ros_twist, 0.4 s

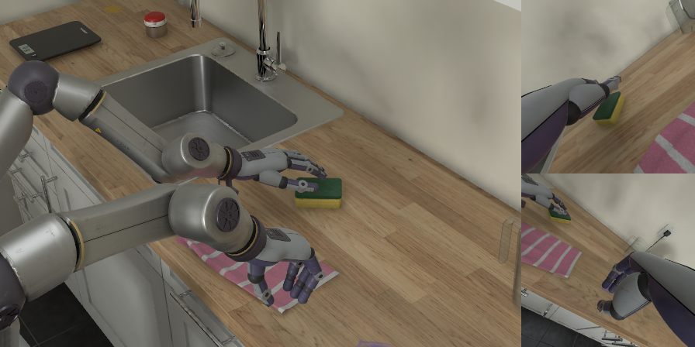R 456 -291 166, 0 0 -100, 100 3 0, 24, tips 16 31 137, 24 72 137, 5 72 138, -14 72 134. L 683 42 38, 37 -5 -93, -92 5 -38, 23, tips 75 -97 95, 30 -134 127, 6 -140 136, -19 -134 128. Camera -16 -1074 1042, 40 71 -58, 85 -52 -4

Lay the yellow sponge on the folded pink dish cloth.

right_twist: {linear: {x: 0.000, y: 0.000, z: 0.000}, angular: {x: 0.00, y: 0.00, z: 0.00}}
right_gripper: {position: 0.024}
right_thumb: {thumb_x: 0.000, thumb_y: 0.000, thumb_z: 0.000}
right_index: {index_x: 0.000, index_y: 0.000, index_z: 0.000}
right_middle: {middle_x: 0.000, middle_y: 0.000, middle_z: 0.000}
right_ring: {ring_x: 0.000, ring_y: 0.000, ring_z: 0.000}
left_twist: {linear: {x: 0.043, y: 0.006, z: 0.048}, angular: {x: -0.27, y: 0.16, z: 0.58}}
left_gripper: {position: 0.025}
left_thumb: {thumb_x: 0.000, thumb_y: 0.000, thumb_z: 0.000}
left_index: {index_x: 0.000, index_y: 0.000, index_z: 0.000}
left_middle: {middle_x: 0.000, middle_y: -0.003, middle_z: -0.001}
left_ring: {ring_x: 0.000, ring_y: 0.000, ring_z: 0.000}
